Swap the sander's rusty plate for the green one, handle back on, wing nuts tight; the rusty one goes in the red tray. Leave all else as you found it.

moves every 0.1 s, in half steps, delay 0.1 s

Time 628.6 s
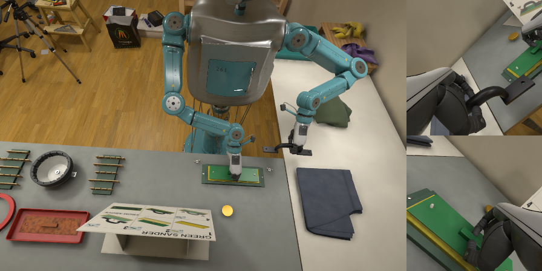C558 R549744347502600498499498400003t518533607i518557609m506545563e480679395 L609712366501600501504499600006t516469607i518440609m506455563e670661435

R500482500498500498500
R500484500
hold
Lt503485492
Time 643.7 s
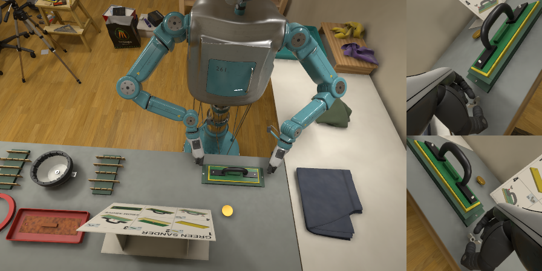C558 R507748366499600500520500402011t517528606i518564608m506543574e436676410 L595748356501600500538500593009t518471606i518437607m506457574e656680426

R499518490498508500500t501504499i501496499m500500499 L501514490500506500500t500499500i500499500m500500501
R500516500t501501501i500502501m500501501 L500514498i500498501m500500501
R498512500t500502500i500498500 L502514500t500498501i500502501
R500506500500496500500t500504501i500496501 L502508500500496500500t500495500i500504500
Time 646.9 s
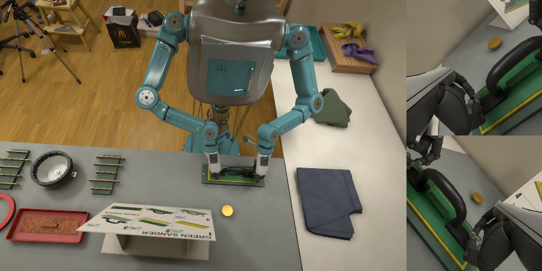C558 R525743348500600500511500401003t518534607i519558608m507545563e456675397 L575741345501600500504500600002t518465606i520442608m506454563e635692415

R498508504500522500500 L506506502500530500500
R500506502500514502500 L504506502500520500500
R500506502i501494496 L500506500500510500500
R498504502t501506497i501493495 L500504500
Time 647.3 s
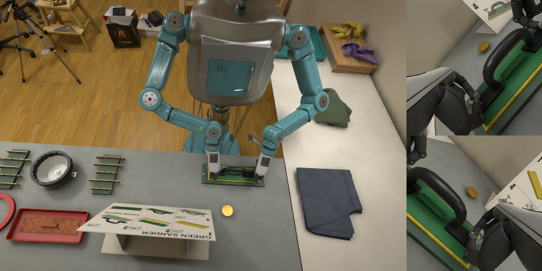C558 R525744349499600500498500400003t518534606i519558609m507545563e459678398 L575742345501600500522500598002t518465606i520442608m506454563e638690416

R498506502500502500500t501507497i501492495 L500506502500504500500
R498506502500516500500t501508496i501490494 L500506502500516500500
R498506502500530500500t501509496 L500506500502528500500t501490496i501511494
R498504504502536500500t502510495i502489493 L500502498502536500500t502494498i500507497
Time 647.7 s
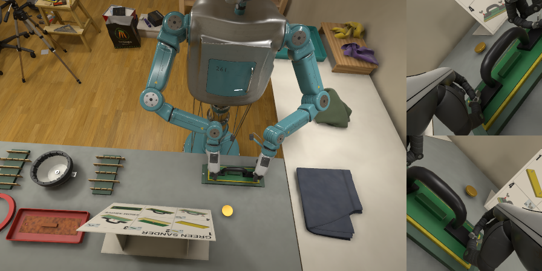C558 R525744349499600499487499401003t517534606i518558608m507545563e461679398 L575743345501600500533500594000t518464605i520444607m506454563e640688415

R496504504502538500500 L500502498500538500500t502497499i500504498e521470483
R498504504500538500500 L500500498500538500500t501499500i500501501
R500504504500538500500i501489494e534510498 L500500498500538500500t500497499i500502500
R500504504500538500500 L500500500500538502500t500495498i500503499
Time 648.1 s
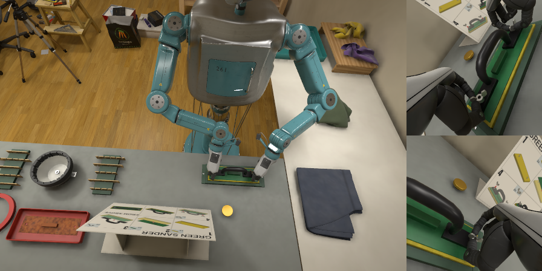C558 R525744349499600500460500408002t517534606i520558608m507545563e468682398 L574743345501600500558499581000t519462605i520447606m506454563e644682411

R500504504500536500500t502508497i500491495 L500502500502534500500t500496498
R498502504502522500500t501503499i500497499 L500500500500520500500t500499500i500501500
R498500502502508500500t500499500i500501500 L500498500500508500500t500501500i500499500
Rt500498500 Lt500502500i500498500
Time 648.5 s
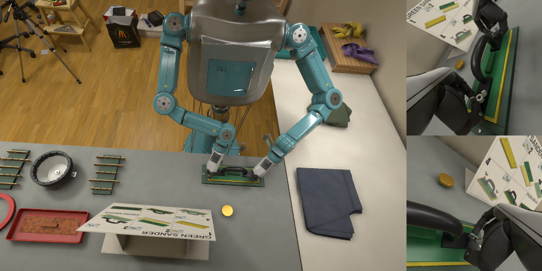C558 R525744349500600500445500416003t517534606i520558608m507545563e472683398 L574743345501600500571500570000t518462605i519447606m506454563e645679409

R498498500t500497500i500502500 L500496500t500503500i500498500
R500496500t500497500i500503500 L500494500t501503501i500497500
R500488502t500494501i500507500m500499502 L500488500t500506502i499493501m500501502
R500468506500494500500t499490500i498511500m500499506 L500470502t499511501i498487501m500501505
